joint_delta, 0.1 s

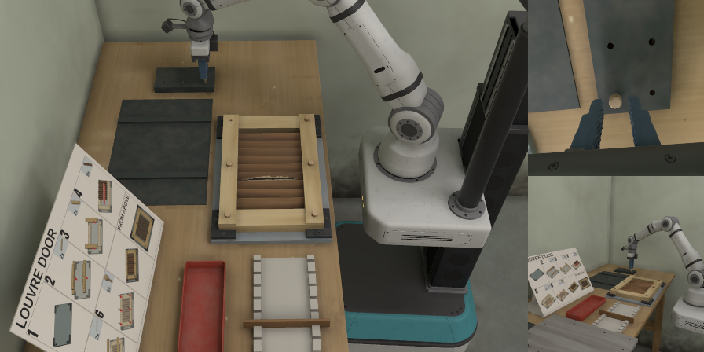R joints 22 35 85 0 60 -25, 613 -226 49, 0 0 -100, 5 -100 0, 26. Torso joints 380. Base. Camera 374 1135 1175, 3 -66 -75, -100 -5 0

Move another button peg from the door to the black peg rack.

R495481492500528505501 B500500500
